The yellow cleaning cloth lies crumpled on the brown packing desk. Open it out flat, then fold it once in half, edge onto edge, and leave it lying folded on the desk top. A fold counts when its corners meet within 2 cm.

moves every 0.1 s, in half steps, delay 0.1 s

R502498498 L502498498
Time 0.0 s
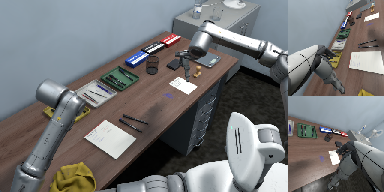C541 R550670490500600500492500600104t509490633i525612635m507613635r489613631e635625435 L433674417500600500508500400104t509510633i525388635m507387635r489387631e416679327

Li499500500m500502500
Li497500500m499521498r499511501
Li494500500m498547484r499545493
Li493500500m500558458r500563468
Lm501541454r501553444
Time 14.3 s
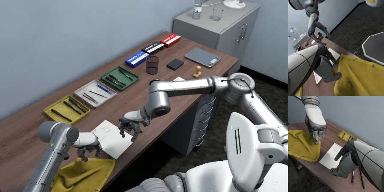C541 R484709418489597480414500551017t515527635i516574636m507547580r489543572e598654439 L446715399501600501416501446017t515473634i516425635m507454579r489456571e420684304

R440520430500512502500 L400502493500486502500
R445518435498512502500 L406504494500486502500
R461514450500508502500 L430502495500490502500
R477508468500504502500e461490476 L456500497500494502500e497490504
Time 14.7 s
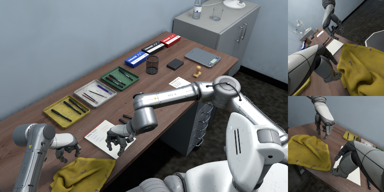C541 R472714404487597480418501557017t515527635i516574636m507547580r489543572e582653432 L426716398501600500422501438017t515473634i516426635m507453580r489456571e421686302

R490502484e478486485 L480500499
Re489494492
hold
hold
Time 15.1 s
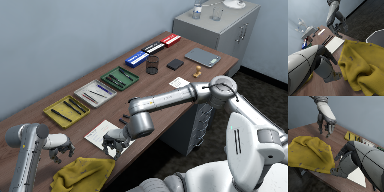C541 R469715401486597480419500558017t515527635i516574636m507547580r489543572e577651429 L422716398501600500423501437017t515473634i516426635m507453580r489456571e421685303

R498512502502498498500e487498492 L502510498
R491530503502494498500e483500489 L502526498
R487548504504490499500e479520491 L500542500
R487558506504488499500e482552497 L502550502
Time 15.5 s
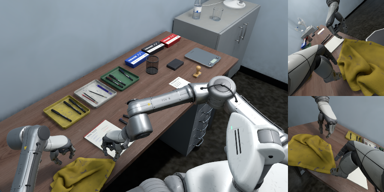C541 R468719402487597481417500556017t515527635i516574636m507547580r489543572e576650428 L422720398501600500423501437017t515473634i516426635m507453580r489456571e421686302

R491552505502492498500e488558500 L502546502
R496538501502496500500e494550501 L502536500
R500524498 L502522498
R503516496 L503514496
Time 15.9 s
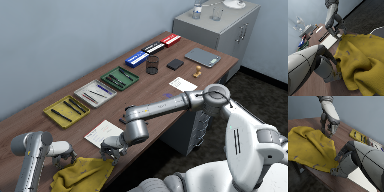C541 R466730403489598482414500551017t515527635i516574636m507547580r489543572e574660428 L421730398501600500423501437017t515473634i516426635m507453580r489456571e422689302

R502508498500500500500 L503506496t500499500
R502502498 Lt501495499i501505499m500500499r500500499
Lt501490498i502509498m500500497r500500497
Lt501490498i502510498m500500496
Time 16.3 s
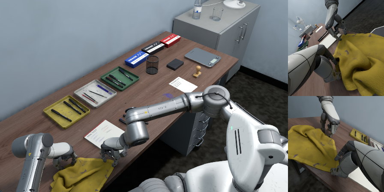C541 R466731403489598482414500551017t515528634i516574636m507547580r489543572e574662428 L422731398501600500423501437014t515471634i517428635m507453579r489456571e422690302

Lt500493499r500500497
Lt499498500i499501500m500500497r500500497
Rt500500499 Lt499501501i499498501m500500497r500500497
Rt500503500i500497500 Lt500497499i500503500m500500497r500500497
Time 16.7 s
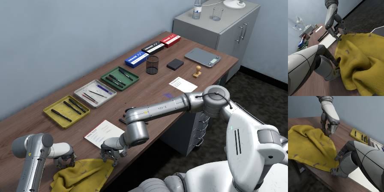C541 R466731403489598482414500551017t515528634i516574636m507547580r489543572e574662428 L422731398501600500423501437003t516463633i518435633m507453575r489456567e422690302

R502500498t501505500i500494500 Lt501483495i502516495m500499498r500499498
R502498498e493490495 L502496500t503469486i505530486m500499498r500499498
Rt501505500i501494500e495488495 Lt503468484i506531483m500499497r500499498
Rt501504500i501493500 L500496498t503468483i506531482r500499497
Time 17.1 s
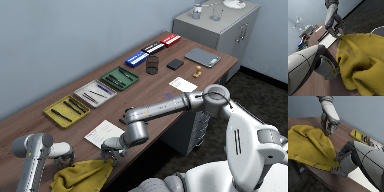C541 R466731403489598482414500551010t515532634i516570636m507547580r489543572e574661428 L422731398501600500423501437000t517457631i518439633m507452572r489455564e422690302

Rt501504500i501493500 Lt503468483i506532482m500499497
Rt501504500i501493499 Lt503468483r500499498
Rt501504500i501492499 L502498498t504468483i507533482
Rt501504500 Lt504467482i507534481
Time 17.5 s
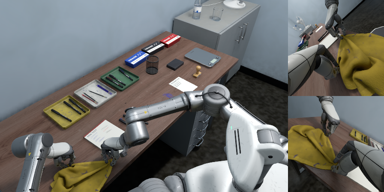C541 R466731403489598482414500551002t516536634i518563636m507547580r489543572e573660427 L421731398501600500423501437000t518457632i518439633m507451568r489454561e422690302

Rt501505500i500494500 Lt504466482
Rt501505500i500494499 Lt504465481i507534480
Rt501505500i501492499 Lt504465481
Rt501506500i501494499 Lt504465481i507535480
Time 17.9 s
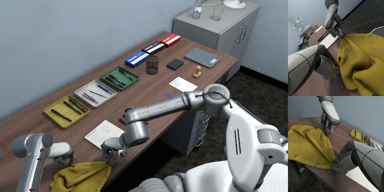C541 R466731403489598482414500551000t517540635i517559636m507547580r489543572e573660427 L422731398501600500423501437000t517457632i518440634m507451568r489454561e422690302

Rt501508499i500497499 Lt504465481
R502496498t502512496i502488496r500500499 L502496498t504465481
R502488500t503528488i505471487m500500497r500500497e498492498 L502486500t504464481i507535479
R502474502t506541478i509458476e497478495 L502472502t504464481i507536479
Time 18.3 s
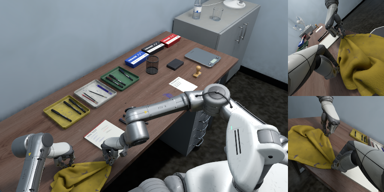C541 R466730403489598482414500551000t517542635i518558636m507547580r489543571e573659427 L422730398501600500423501437000t517457632i518440634m507451568r489454561e422690302

R501454504t506544475i509455472m500500496r500500497e501468496 L501454504t505464481
R501442504t506543475m500500497r500500497 L501444504t505464480
R501450504t506543475m500500497r500500497 L501450504t505463480i508537478
R502468502t505539477m500500497r500500497e501480496 L502466502t505463480
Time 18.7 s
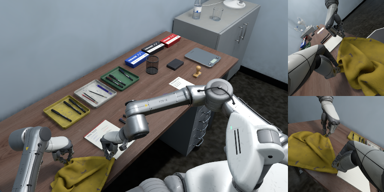C541 R466721404489598482414500551000t518547633i518556636m507547575r489543567e574653427 L421721399500600500423501437000t517457633i518440634m507451568r489454561e421687303

R502484500t505538477m500500497r500501497e497486495 L502484500t505463480
Rt505538477m500500497r500501497e498496498 Lt505463480
Rt505537478i509458474m500500497r500501497 Lt505463480
R502498498t505538477i509458473m500500497 Lt505463480
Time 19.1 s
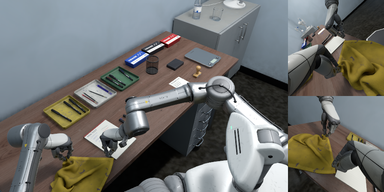C541 R466718404489598482414500551000t518547633i518556636m507547572r489544563e575650427 L421718400501600500423501437000t517457633i518440634m507451568r489454561e420685304

Rt505538477m500501497r500501498 Lt505463479
Rt508536478r500501499 Lt505463479
R500500498500498500500t506527485i507468482m500500501r500500501 Lt505463479
R500504500500496500500t500501496i501497497m500499506r500499506e493498495 Lt505463479
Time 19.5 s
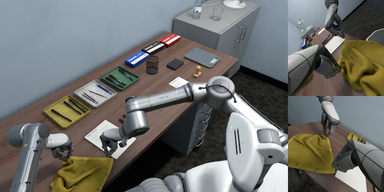C541 R466718404489598482414500551000t518547633i518556636m507548568r489545561e575650427 L421718400501600500423501437000t517457633i518440634m507451568r489454561e420685304

R498508500500494502500t497478500i499520500m500498509r500497507e493498495 Lt505463479
R496510501500492502500t496475500i498525501m500499508r500498507e494506497 Lt505463479
R496512501500490502500t497479501m500500505r500500505e494514499 Lt505463479
R496512501500490502500e494514499 L502496498t505463479
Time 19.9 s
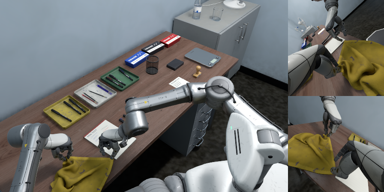C541 R465720405490598481411500546018t515526633i517575636m507546578r489543569e574649426 L421718400501600500423501437000t517457633i518440634m507451568r489454561e420685304

R496512499498492502500t500499500m500501502e496514499 Lt505463479
R496512499498492502500t500501501i500500499e498520502 Lt505463479
R496512501500490502500i500499500e494524501 Lt505463479
R494512501499490504500 Lt505463479
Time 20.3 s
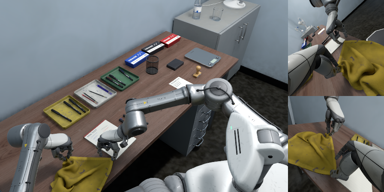C541 R463723405490597479409499540025t514522634i516580636m507547580r489544571e574652426 L421718400501600500423501437000t517457633i518440634m507451568r489454561e420685304

R494512499499490504500i500499500 Lt505463479
R496512501500492502500 Lt505463479
R496512501500492502500t500501500 Lt505463479
R496512499498492502500i500499500e496526499 Lt505463479
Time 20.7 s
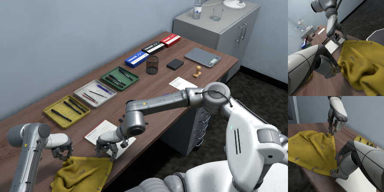C541 R462726406490597479406498534024t514523634i516579636m507547580r489544571e573657427 L421718400501600500423501437000t517457633i518440634m507451568r489454561e420685304

R498514500498494502500e492516497 Lt505463479
R500518500500496500500e491510495 Lt505463479
R502516498 Lt505463479
R502510498 Lt505463479
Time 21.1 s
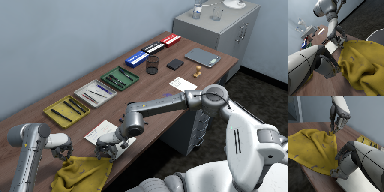C541 R461730406491597477405498530023t514524634i516578636m507547580r489544571e573660427 L421718400501600500423501437000t517457633i518440634m507451568r489454561e420685304

R502506498 Lt505463479
Ri500499499 Lt505463479
Lt505463479
Lt505463479
Lt505463479
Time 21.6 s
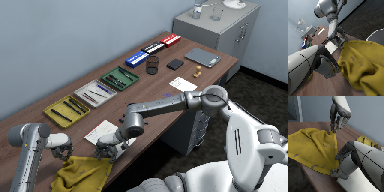C541 R461731406491597477405498530023t514524634i517577635m507547580r489544571e572661427 L422718400501600500423501437000t517457633i518440634m507451568r489454561e420685304

Rt500506499i500495499m500500499r500500499 Lt505463479
R502500498t502519496i502482496m500500497r500500497 Lt505463479
Rt503533489i504469489m500500496 Lt505463479
R502498498t504538484i506465484r500500497 Lt505463479
Rt503528487i505475488m500500497r500500497 Lt505463479
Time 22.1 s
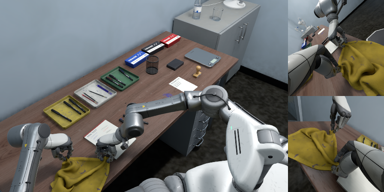C541 R461731406491597477405498530000t517540630i518560631m507547577r489544569e572661427 L421718400501600500423501437000t517457633i518440634m507451568r489454561e420685304

Rt503528487i505475488m500500497r500500497 Lt505463479
Rt503529486i505474487m500500497r500500497 Lt505463479
Rt503530485i505473486m500500497r500501497 Lt505463479
Rt503531485i505472485m500500497r500501497 Lt505463479
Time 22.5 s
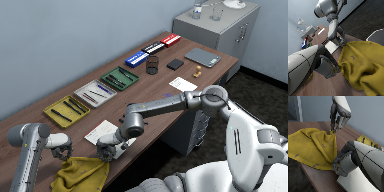C541 R461731406491597477405498530000t517542631i518558631m507547574r489544565e573661427 L421718400501600500423501437000t517457633i518440634m507451568r489454561e420685304

Rt504532484i506471484m500500497r500501497 Lt505463479
Rt504533483i506470483m500500497r500501498 Lt505463479
Rt504534482i506469482m500501497 Lt505463479
Rt504535482i506468482r500502499 Lt505463479
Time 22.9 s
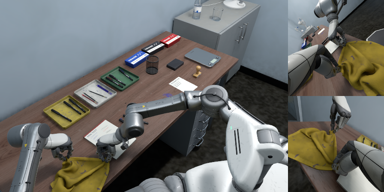C541 R461731406491597477405498530000t517542632i518558633m507547570r489545561e573661427 L421718400501600500423501437000t517457633i518440634m507451568r489454561e420685304

Rt504535481m500501499 Lt505463479
Rt505536481i507467481 Lt505463479
Rt505537481i507467480 Lt505463479
Rt505537480 Lt505463479
Rt505538480i507466480 Lt505463479
Rt505538479i507466479 Lt505463479
R504490499t505538479 Lt505463479
R504478499t505539479i507465478 Lt505463479
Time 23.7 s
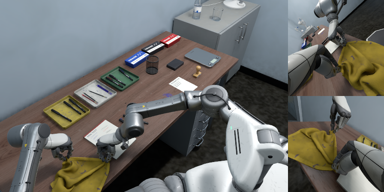C541 R461731406491597477405498530000t517542633i518558634m507548568r489547560e573661427 L421718400501600500423501437000t517457633i518440634m507451568r489454561e420685304

R504460499t505539479 Lt505463479
R507444497500500498500t505539479e501464496 Lt505463479
R507446497t505539479e501458494 Lt505463479
R504462499t505539479e499470494 Lt505463479
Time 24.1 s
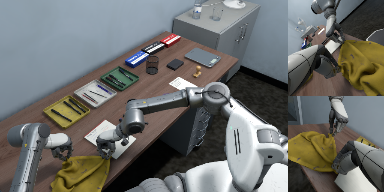C541 R462724406491597478405498530000t517542633i518558634m507548568r489547560e574655427 L421718400501600500423501437000t517457633i518440634m507451568r489454561e420685304

R502480498498500500500t505539479i507464478e497488495 Lt505463479
Rt505539479e496500497 Lt505463479
Rt505539478 Lt505463479
Rt505539478 Lt505463479
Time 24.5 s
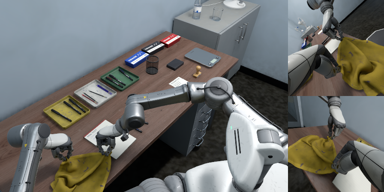C541 R462718406492597477405499530000t517542633i518558634m507548568r489547560e574650426 L421718400501600500423501437000t517457633i518440634m507451568r489454561e420685304

Rt505539478 Lt505463479
Rt505539478 Lt505463479e501520504
Rt505539478 Lt505463479e504546513
R502498498t505539478 Lt505463479e505560521
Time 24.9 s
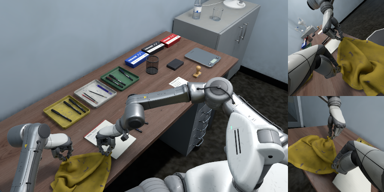C541 R462718406492597477405499530000t517542633i518558634m507548568r489547560e574651426 L421718399500600500423501437000t517457633i518440634m507451568r489454561e421687304

Rt505539478 Lt505463479e506562527
R502494498t505539478 L502496498t505463479e506556529
R504482501t505539478 L504482501t505463479e502532525
R508466501500502500500t505539478 L505466505502498498500t505463479
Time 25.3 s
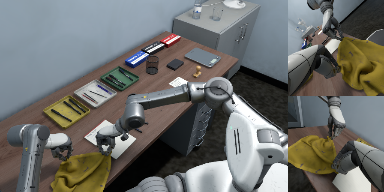C541 R462718406492597477405499530000t517542633i518558634m507548568r489547560e574650426 L421718400501600500423501437000t517457633i518440634m507451568r489454561e422699309

R512436504502504500500t505539478e507452493 L507436509505498495500t505463479
R513412506502506500500t505539478 L506412511507500493500t505463479
R513398508502508498500t505539478 L508398515507500491500t505463479
R517396511502508498500t505539478i507463477 L511396520508500489500t505463479
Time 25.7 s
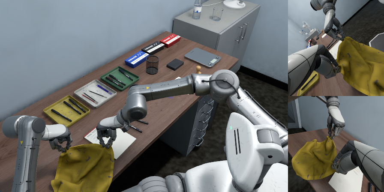C541 R464704408491597478406499534000t517542633i518558634m507548568r489547560e577641426 L422704402504600504423506436000t517457633i518440635m507451568r489454561e420697313

R520396513502510498500t505539478 L514396526510498487500t505463479
R524398516502514498500t505539478 L518400531512498488500t505463479
R527400520502516498500t505539478 L521402536512498486500t505463479e489450535
R531404521502516498500t505539478 L522406542512498486500t505463479e491446533
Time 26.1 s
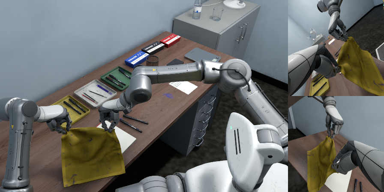C541 R468682411490598481409499542000t517542634i519558634m507548568r489547560e582628423 L426682409513598511425518437000t518456633i518439635m507451568r489454561e417687321

R535416526505520497500t505539478 L527418551512498486500t505463479i508538477e493452535
R536432530507524497500t505540478 L534434558512498486500t505463479e495470546
R539450534507530495500t505540478 L540452569515498484500t505463479e496478540
R543460539505534495500t505540478e519448470 L547462578515496484500t505463479e498474538
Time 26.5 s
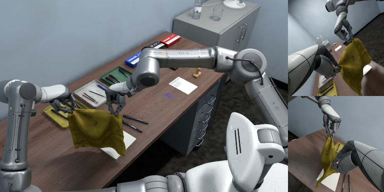C541 R475666418489598486417499556000t517542634i519558634m507548568r489547560e588615419 L432666421523595519428530438000t518456633i518439635m507451568r489454561e415677329

R546472541505534495500t505540478i507463477 L550474583514496486500t505463479e498472538
R546474543507532495500t505540478 L554478585514496490500t505463479
R547488548507530493500t505540478 L558490586509496493500t505464479
R546494554505528493500t505540478 L562496586507496495500t505464479
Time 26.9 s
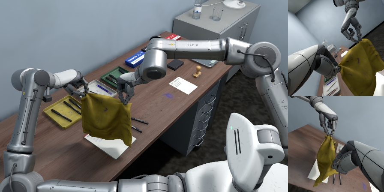C541 R484661427490599492433499574000t517542634i519558634m507548568r489547560e594605414 L443661439531591527432541439000t518456633i518439635m507451568r489454561e415670337

R548500558503528492500t505540478 L561502588t505464479
R548502558503526494500t505540478 L563506589t505464479
R546504558505526495500t505540478 L563506589502496498500t505464480
R548504558505526495500t505540478 L565506589t505464480
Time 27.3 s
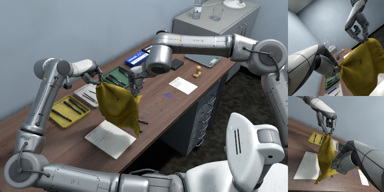C541 R494661440493600496449500586000t517542634i519557634m507548568r489547560e597602413 L455661458532590529434543439000t518456633i518439635m507451568r489454561e416663350

R548502558503526494500t505540478 L568504587t505464480
R548502558503526494500t505540478 L570506588504498503500t505464479
R546504558503524492500t505540478e498500502 L568508587t505464479
R546508556503524492500t505540478 L564510585502496500500t505464479
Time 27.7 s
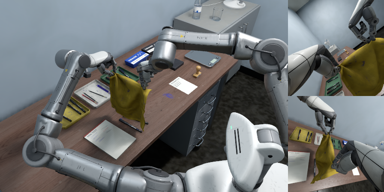C541 R503662453496600499466500594000t517542634i519557634m507548568r489547560e600601413 L468662477532590530435543438000t518456633i518439635m507451568r489454561e421669370

R543518551503520494500t505540478 L559518576500496502500t505464480
R541530547500514498500t505540478 L553532565499498504500t505464480
R540542543500506498500t505540478 L549544552499500504500t505464479
R538550540t505540478 L546552545497500506500t505464479
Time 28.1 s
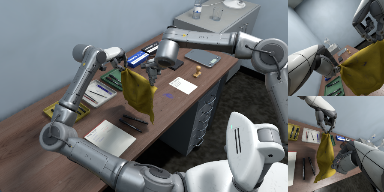C541 R512667465499600499478500598000t517542634i519557634m507548568r489547560e602602415 L479667492530591529435542436000t518456633i518439635m507451568r489454561e428672387

R542552545t505540478 L546552545t505464479
R549550550t505540478 L551550552497500504500t505463479
R554548557t505540478 L556550559t505463479
R557550561t505540478 L559550562499498504500t505463479
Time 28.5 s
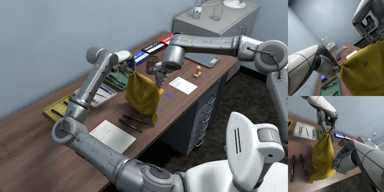C541 R521679475500600500478500598000t517542634i519557634m507548568r489547560e607607422 L488678503528592526434538435000t518456633i518439635m507451568r489454561e435677397

R557554563t505540478e530536531 L559552562499498504500t505463479
R555558561t505540478 L557554561499500504500t505463479
R556560559t505540478 L556560559497500504500t505463479
R556564559t505540478 L556564559497498506500t505463479e563514552
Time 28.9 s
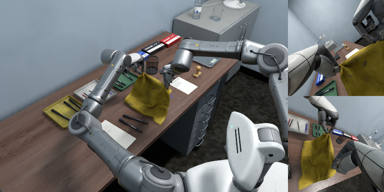C541 R533691489500600500478501598000t517542634i519557634m507548568r489547560e615614428 L500690517526593524433535435000t518456633i518439635m507451568r489454561e446681409

R554568557t505540478 L554568557497498506500t505463479
R552572555t505540478 L552570555497500504500t505463479
R549574550t505540478 L551572552499500504500t505463479
R545572549t505540478 L547570552499500506500t505463479
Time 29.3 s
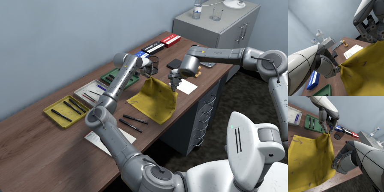C541 R544706501500600499478501598000t517542634i519557634m507548568r489547560e621624434 L511706529523595521432532434000t518456633i518439635m507451568r489454561e459684419

R542572545t505540478 L544570545497500506500t505463479
R538570540t505540478 L540570541497498504500t505463479
R533564533t505540478 L533564533499498504500t505463479
R526556526t505540478 L526554528499498504500t505463479
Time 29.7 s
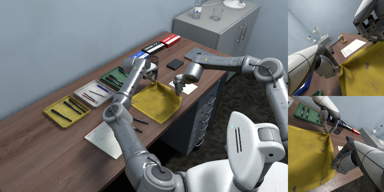C541 R552722511500600499478501598000t517542634i519557634m507548568r489547560e624636440 L519721539521596519432528433000t518456633i518439635m507451568r489454561e475687427

R520538517t505540478 L520536517499500504500t505463479
R513522510t505540478 L513520508t505463479
R506506503t505540478 L506506501t505463479
Rt505540478 Lt505463479
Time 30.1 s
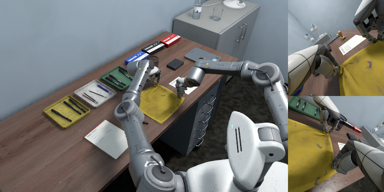C541 R556729515500600500478500598000t517542634i519557634m507548568r489547560e626643442 L523728543519596518431526433000t518456633i518439635m507451568r489454561e487686431

R501498496t505540478 Lt505463479
Rt505540478 Lt505463479
Rt505540478 Lt505463479
Rt505540478 Lt505463479
Rt505540478 L501496492t505463479
Rt505540478 L500496488t505463479
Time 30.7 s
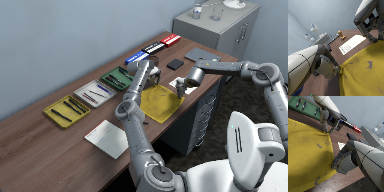C541 R556729515500600500478500598000t517542634i519557634m507548568r489547560e626643442 L523729543519596518431526433000t518456633i518439635m507451568r489454561e488686431

Rt505540478 Lt505463479
Rt505540478 Lt505463479
Rt505540478 Lt505463479
Rt505540478 Lt505463479
Rt505538480i506465479r500499500 Lt504466481i507536479
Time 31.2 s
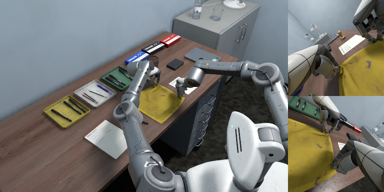C541 R556729515500600500478500598000t517542634i519557634m507548568r489547560e626643442 L523728543519596518431526433000t518456633i518439635m507451568r489454561e486687431

R500496498t502521490i503481490m500499503r500498504 L501494496t501482491i503521490m500500502r500501503
R500494498t499496499i499506499m499499508r500499505 L500492498t498506500i500497499m499501506r500501506
R502492498t497484500i497518501r500497508 L498492498t497519502i497485501m499500508r500504508
R503488496t497482501i498520502r500498507 L496490499t496522502i490481501r500502507
R503484496m500500502r500499505 L496484501i495486501m500500506r500501505
